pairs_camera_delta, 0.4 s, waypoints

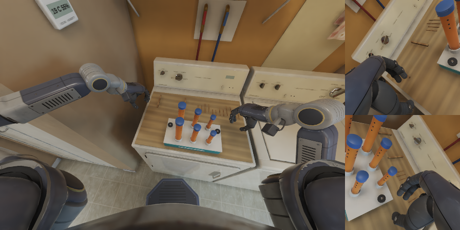R 284 40 501, 0 58 82, -48 -72 50, 32, tips 15 23 124, 24 70 125, 6 70 125, -10 41 61, -22 40 55. L -153 -59 569, 0 57 82, -64 63 -44, 45, tips 15 -17 124, 24 -77 126, 7 -76 125, -10 -40 66, -21 -39 59. Base. Head 0 55. Camera 1569, 0 -57 -82

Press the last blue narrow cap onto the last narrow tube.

R: position x=+98 y=-18 z=+14 rotation rx=-0.2 ry=+4.2 rz=+5.7 grip=+1 thumb thumb_x=+0 thumb_y=-1 thumb_z=+0 index index_x=+0 index_y=+0 index_z=+0 middle middle_x=+1 middle_y=+1 middle_z=+0 ring ring_x=+1 ring_y=-1 ring_z=+5 little little_x=+1 little_y=-2 little_z=+3 | L: position x=+0 y=+0 z=+0 grip=+1 thumb thumb_x=+0 thumb_y=+0 thumb_z=+0 index index_x=+0 index_y=+0 index_z=+0 ring ring_x=+0 ring_y=+0 ring_z=+0 little little_x=+1 little_y=+0 little_z=+0 | base forward=+0 left=+0 turn_left=+0.0 | head pan=-0.1 tilt=+0.0
